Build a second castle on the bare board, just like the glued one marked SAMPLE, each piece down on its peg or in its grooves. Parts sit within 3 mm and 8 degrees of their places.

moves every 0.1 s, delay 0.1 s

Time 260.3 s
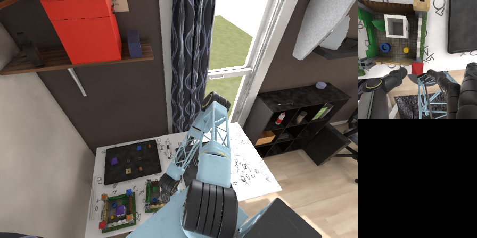C545 R491771340502600500600498508048t500463676i530622660m500535678r470624657e549633413

R500487500i500503497
R500494500i500501499
R500499500
hold
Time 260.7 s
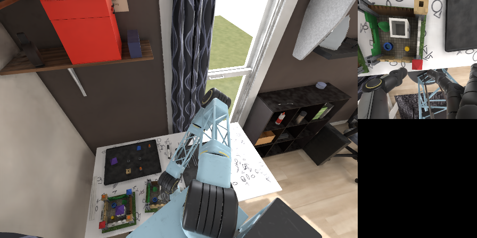C545 R491767340502600500600498508048t500463676i530625657m500535678r470624657e549630413

hold
R498498503e502497500
R495496506t500499500m500501500
R491495511
R485495514m500501500
R478496518t500498500m500502500
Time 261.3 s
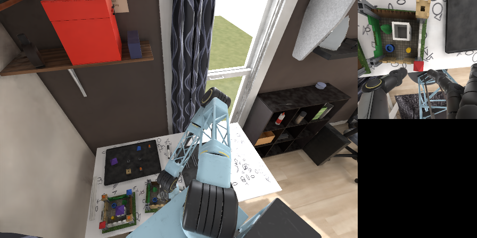C545 R488767344502600500600498508050t500462676i530625657m500535678r470624657e546626414

R473498521500499500500t500499500m500501500e479487503
R467500523500497500500t500497500m500503500
R464501524500497500500t500499500m500501500
R461501525500497501500t500497500m500503500e469488502
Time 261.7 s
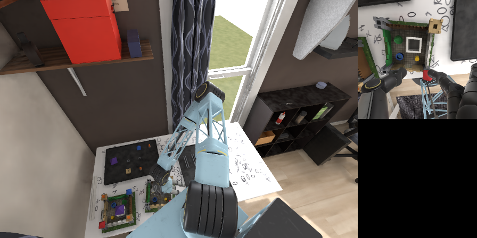C545 R475764353502600500599498511053t500461675i530625657m500537678r470624657e534619415

R461502525500496501500t500499500m500501500
R462502526500496500500t500496500m500503500e470492500
R462503526500496500500t500499500m500501500
R461502525500496501500t500496500m500504500
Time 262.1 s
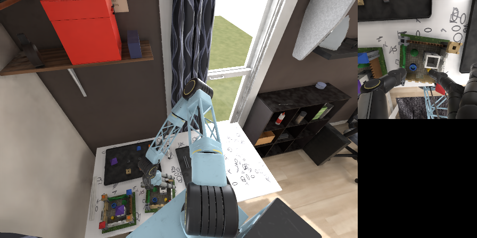C545 R459766364502600500599498516057t500458675i530625657m500539678r470624657e520615415

R462502525500495501500t500499500m500501500e473496498
R462503526500495501500t500496500m500503500
R461503526500495501500
R461502526500495501500e476502497
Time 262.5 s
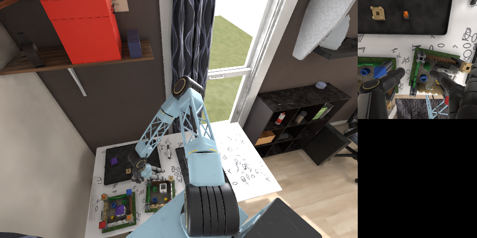C545 R442767375502600499597498523062t500456675i530625657m500542678r470624657e508614414

R462502525500495500500
R463502526501495500500e479507497
R462502526501495501500
R462502525500495501500
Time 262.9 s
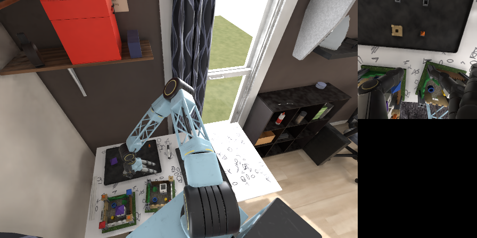C545 R425768386502600500595498531065t500454675i530625657m500543678r470624657e499616413

R462502525500495501500
R462503526501495501500
R462503526501496501500e482517496
R461502525500496501500
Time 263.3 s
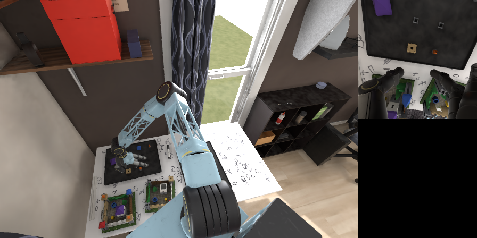C545 R409769397501600500593499538065t500454675i530625657m500543678r470624657e490622411

R461502526500496501500
R461503526501496501500
R462502525501496500500
R462501525501496501500
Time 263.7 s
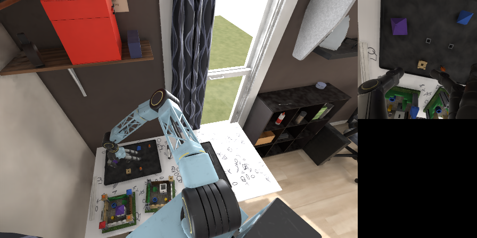C545 R392771408501600499590499543065t500454675i530625657m500543678r470624657e480631407

R462502525501497501500
R463505525501497501500
R463509524
R471518520501499500500
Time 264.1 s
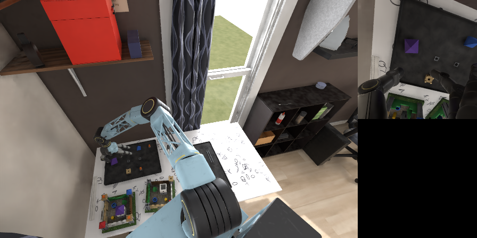C545 R375773419501600499588500548065t500454675i530625657m500543678r470624657e468642401

R480526515
R489528508502500501500
R496525503
R500519501
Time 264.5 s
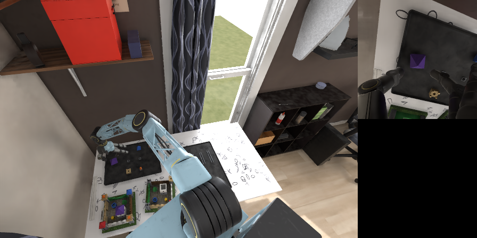C545 R368783424501600499587499548065t500454675i530625657m500543678r470624657e460654394

R500514500
R500508500
hold
hold
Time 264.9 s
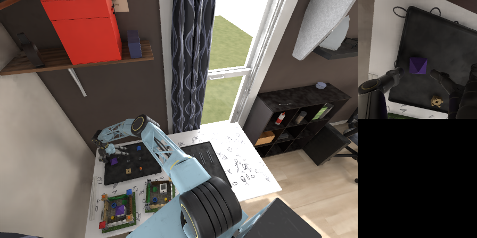C545 R368788424501600500587499548065t500454675i530625657m500543678r470624657e460657393

hold
hold
R500503501t500501500m500499500
R500506502
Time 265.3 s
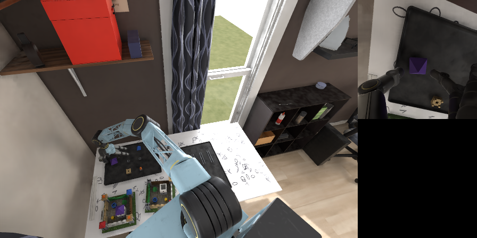C545 R367789425501600500588499548065t500454675i530625657m500543678r470624657e459657392

R500510503t500502500i500499501m500496500r500499501
R500513503t500501500i500499500m500500501r500501500
R501514502i500499500m500501500
R500514500i500501499
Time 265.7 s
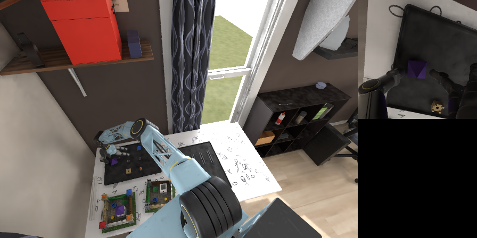C545 R368794426501600500588499548063t500455675i530623658m500542678r470625657e458662390

R500510500
R500507500
hold
hold
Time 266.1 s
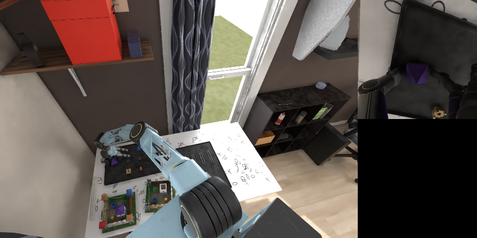C545 R368797426501600500588500548064t500455675i530625656m500542678r470624658e457665388

Rt500501500m500498500
R500500500
Rt500506500i500496503m500491499r500499501
Rt500503500i500500501m500498500r500501499
Rt500504500i500499501m500494499r500500499
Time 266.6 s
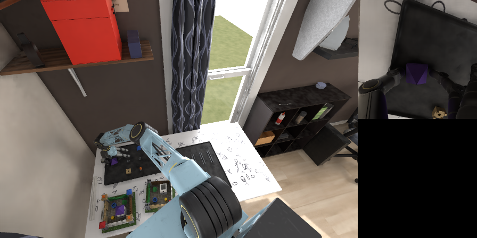C545 R368797426501600500588499548056t500458676i530623658m500537678r470623658e457665388

Rt500500501i500502499m500502500r500501499
Rt500501500m500499500r500502498
Rt500504500m500497501
Rt500505500
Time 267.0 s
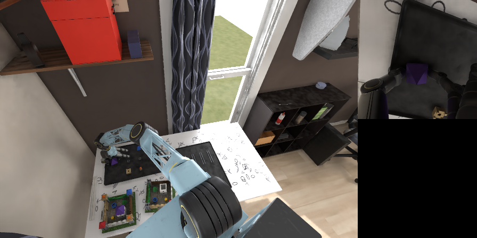C545 R368797426501600500588499548054t500459676i530625657m500537677r470621660e457665388

Rt500505500m500496500
Rt500501500m500499500
Rt500505499i500498501m500490498r500501499
Rt500511497i500494505m500482495r500498502
Rt500515496i500493506m500477493r500494505
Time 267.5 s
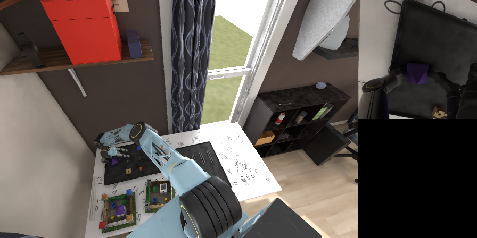C545 R368797426501600500588499548047t500463676i530622659m500533678r470620661e457665388

Ri500492506r500492506
Rt500515496i500492506m500477493r500492506
Ri500492506r500494505
Ri500492505r500493504
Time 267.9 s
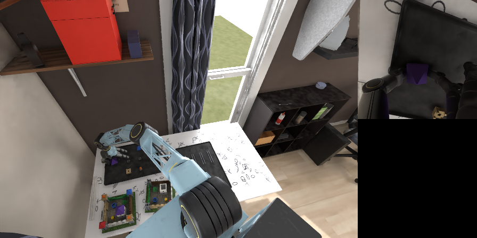C545 R368797426501600500588500548046t500463675i530612667m500533678r470612668e457665388

Ri500492505r500496503
R500499500i500492505
R500495500i500492505
R500489500
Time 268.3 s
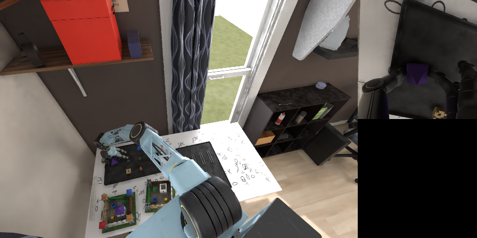C545 R368797426501600500588499548046t500463675i530602673m500533678r470607671e457664388

R500482500
R501476499
R502467499
R506464497
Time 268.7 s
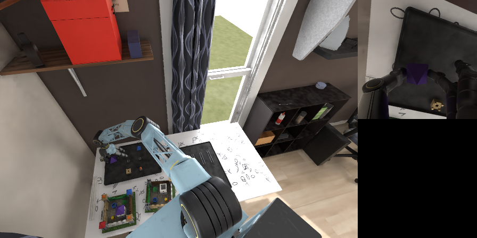C545 R368786425500600501588500548046t500463675i530599675m500533678r470608671e461655394

R518468491499501500500
R530476484499502500500
R538485479499503500500
R542492477499503499500
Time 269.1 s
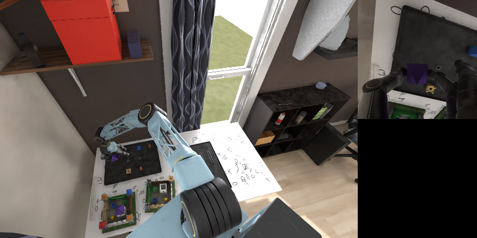C545 R379776420500600501589500546046t500463675i530599675m500533678r470608671e473640403

R542496475498504499500
R541496476498505499500
R542495477499505499500
R542495476499505499500
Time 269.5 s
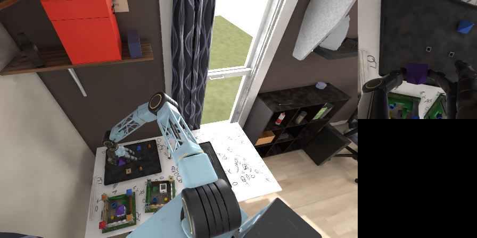C545 R397774409500600500592500540046t500463675i530599675m500533678r470608671e485630409

R541495476499506499500
R541496477499506499500
R541496477499506499500e526484506
R542496477499506499500
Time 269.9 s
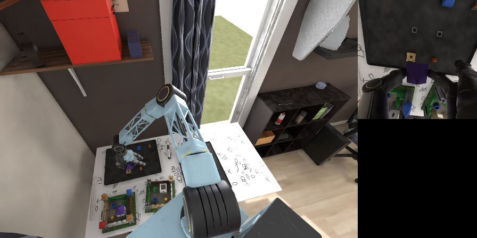C545 R415771399501600500595499531046t500463675i530599675m500533678r470608671e496621412

R542496477499506499500
R541495477499506500500
R541495477499506499500e528490504
R541495477499506499500
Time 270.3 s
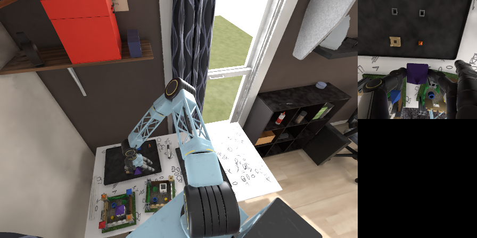C545 R433769390501600500597499523046t500463675i530599675m500533678r470608671e507615414

R542496477499506499500
R542497477499506499500
R541495477500505500500e529495501
R542495477500504500500
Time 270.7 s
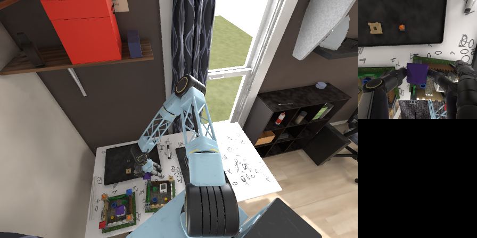C545 R451768380501600499599499514046t500463675i530599675m500533678r470608671e519612415

R541495477499504499500e532499500
R540495477499503499500
R537499479500502499500
R532504482
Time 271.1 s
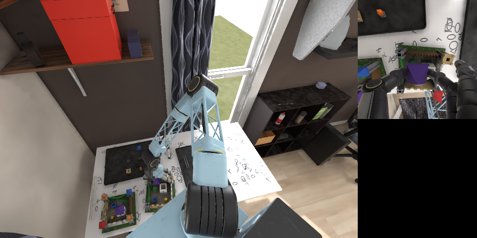C545 R468766370501600499600499509046t500463675i530599675m500533678r470608671e533612414

R522512487
R513518492e511521501
R505516497
R501511499
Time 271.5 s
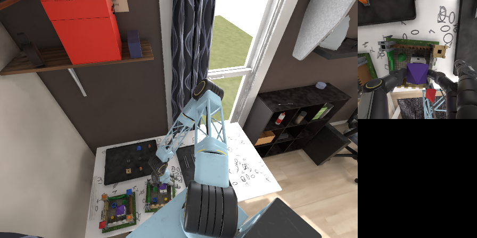C545 R475773366501600499600499509046t500463675i530599675m500533678r470608671e538620414

R500506500
hold
hold
hold
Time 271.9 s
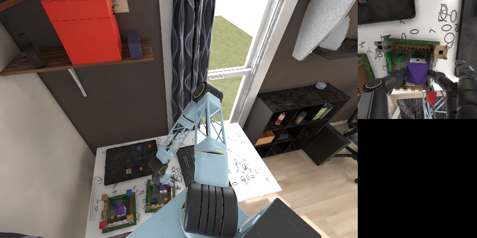C545 R475775366502600499600499509046t500463675i530599675m500533678r470608671e537621415

hold
R500500500500501500500
R501501500
R501502500500501500500
hold
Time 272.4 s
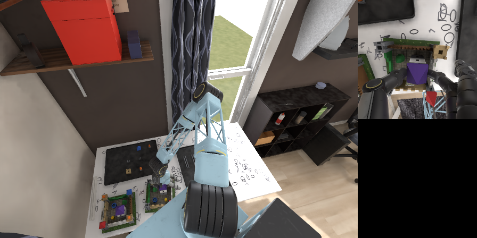C545 R475775366502600499600499508046t500463675i530599675m500533678r470608671e538622415

R500501500
R500500500
hold
hold
hold
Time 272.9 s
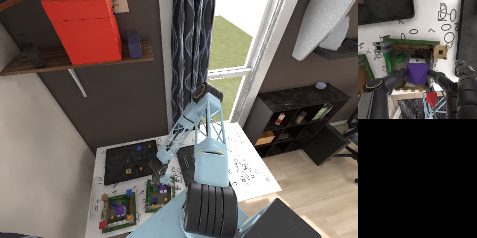C545 R475775366502600499600498508046t500463675i530599675m500533678r470608671e538622415

R500500500
R500501500
hold
R500501500
R500502500
R500504499
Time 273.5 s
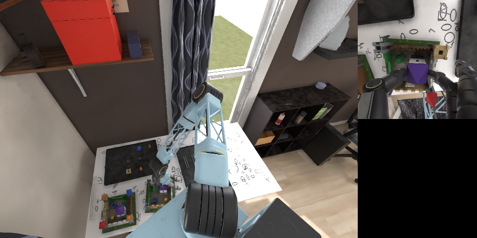C545 R475776366502600499600498508046t500463675i530599675m500533678r470608671e538623415

R499504500
R499503500
R500502500
R500502499
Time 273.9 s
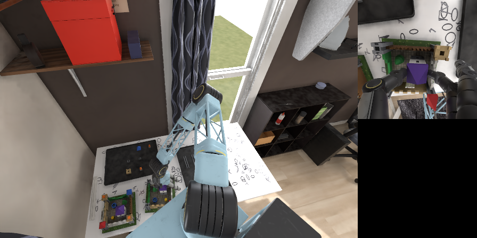C545 R475778366502600499600498508046t500463675i530599675m500533678r470608671e538624415

hold
R500501500
R500501500
hold
R500502500
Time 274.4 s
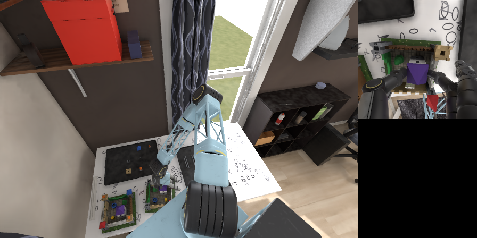C545 R475778366502600499600499508046t500464675i530599675m500533678r470608671e537625415

hold
R500500500
hold
hold
R500500500
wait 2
Rt500513497m500479494
Rt500506499m500490498
Rt500499500m500500501
Rm500501500
hold
Rt500499500m500500499
Rt500498500m500501500
Rt500494500i500505497m500506500r500503498
Rt500491500i500514491m500510500r500508494
